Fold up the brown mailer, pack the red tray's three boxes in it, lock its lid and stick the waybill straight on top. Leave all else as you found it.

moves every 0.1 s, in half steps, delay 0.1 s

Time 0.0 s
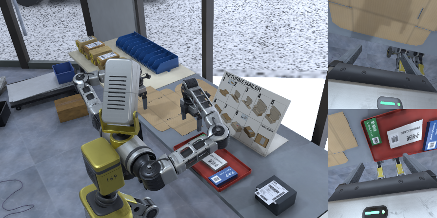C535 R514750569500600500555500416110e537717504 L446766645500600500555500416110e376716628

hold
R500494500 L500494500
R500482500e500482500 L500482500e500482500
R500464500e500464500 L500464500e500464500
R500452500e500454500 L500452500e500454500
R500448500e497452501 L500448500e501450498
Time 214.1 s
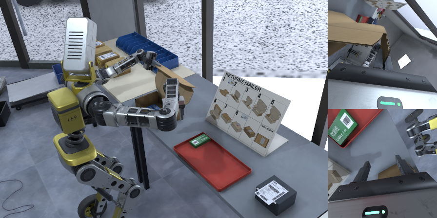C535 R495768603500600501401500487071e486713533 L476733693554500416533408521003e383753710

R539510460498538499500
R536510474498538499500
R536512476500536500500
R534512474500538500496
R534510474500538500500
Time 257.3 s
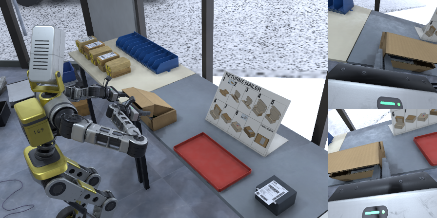C535 R461759612576543549554500416002e452738521 L428760662576543548554500416002e341766682

R500502500
hold
R498506499500498500500 L500506500503498499500
R497516497503498497500 L496516499504498495500
R493522496504498495500e496508494 L494522498504498493500
R493522496504500493500 L496522499504500493500
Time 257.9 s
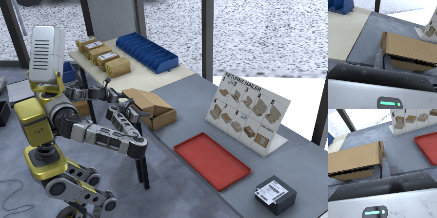C535 R460761612577540549554500416002e452740521 L428762661577541549554500416002e340766682

R495518496504500495500 L497518501504500493500
hold
hold
hold
R500506500503498499500 L499506502503498499500
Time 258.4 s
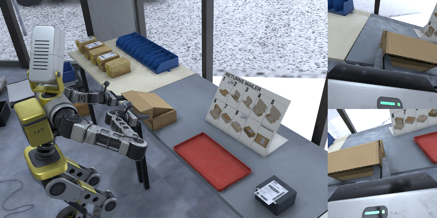C535 R459764611579536550554500416002e451742521 L427764661579536550554500416002e336768682

R499512497503498497500 L497512501506498496500
R497516497504498495500 L498514499504498493500
R499514497503498497500 L498512499504500495500
R498508499503498499500 L499508502
L499504502501498498500
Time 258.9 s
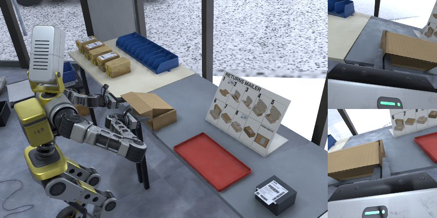C535 R459767611580531551554500416002e450744520 L427767660580531551554501416002e334769681

hold
hold
R501510498503498497500 L499508502502498494500
R501518498505498491500 L499518502506498489500
R499524497508498488500 L499524502506500487500
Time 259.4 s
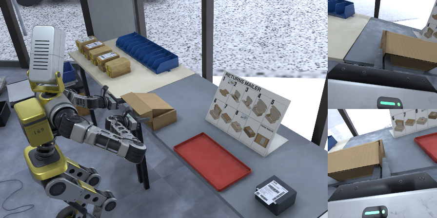C535 R459768611581528552554500416002e450745520 L426768660581528552554501416002e333770681

R498526499508500488500 L499524502509500486500
R500526500508500488500 L501524504509498486500
R502526501509498486500 L501524503508498484500
R502524501511498487500e493514502 L503522503510500484500
R501522503511498487500 L503520503510500484500e493504496
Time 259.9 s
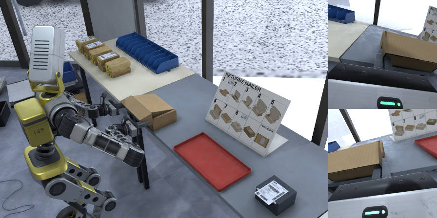C535 R459774611584512553554499416002e447751519 L427775660583512554554501416002e327772679

R503520503509498486500 L504518506510500484500
R505520504510498484500 L504518506510498484500
R505518504511498485500 L506516506510498482500
R505516504511498485500 L507512504510500482500
R504510501506498489500 L505508504506500489500
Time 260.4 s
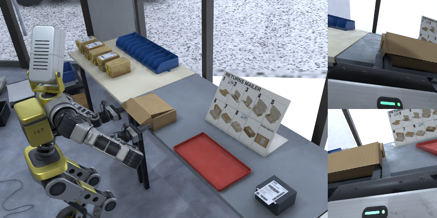C535 R460779612584494554554500416002e445756522 L428779661584494554554501416002e326774677

hold
hold
R500502500499498502514
hold
hold
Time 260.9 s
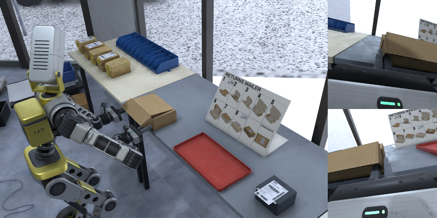C535 R460780612584490554554500416016e444757523 L428780662584490554554501416002e326775676

hold
R500498500
R485500489
R464502475e494506492
R451506469
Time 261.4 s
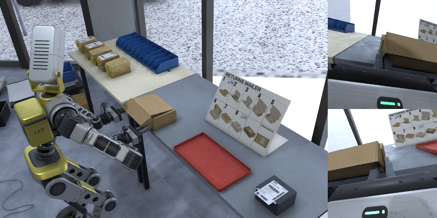C535 R458780610583491554555500416016e444757522 L428780662584490554554501416002e326775677

R451506469
R477504463496500507500
R508498458490502516500
R520484467486502523500
R517470482483500526500e515450467
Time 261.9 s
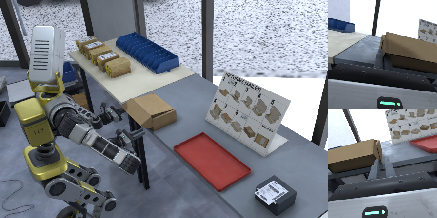C535 R452780600584500554554500416016e442757514 L428780662584490554554501416002e326775677

R511462493482500528500
R507456498482500530500
R506456502482500530500
R505462504483500526500
R503478503490500518500
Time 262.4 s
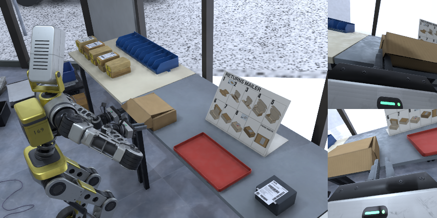C535 R455769599580531552554500416016e446744508 L428780662584490554554501416002e326775677

R502492501496500507500
hold
hold
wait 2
R500504500
hold
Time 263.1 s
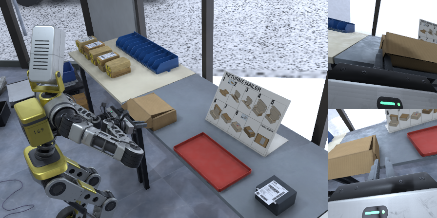C535 R455767599578536550554500416016e447741509 L428780662584490554554500416002e326775677

hold
hold
R505492516495500509500
R510482533490500518500e523476539
R514476541487500519500
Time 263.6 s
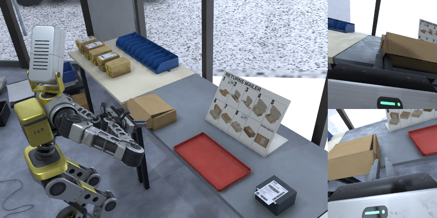C535 R456767601577541550554500416016e448741510 L428780662584490554554501416002e326775677

R514474539487500519500
R515476537487500521500 L500500500
R513478538487500521500
R507484541487500519500
R506492544490500518500
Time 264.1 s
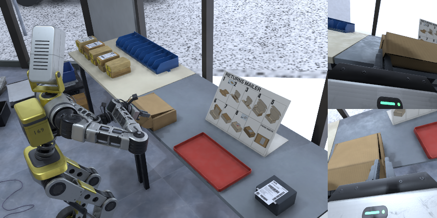C535 R459760612567560543554500416016e454734522 L428780662584490554554500416002e326775677

R503500547490500516500
R502504549490500516500
R502504549490498516500
R502504549490500516500e501488553
R500504549490500516500
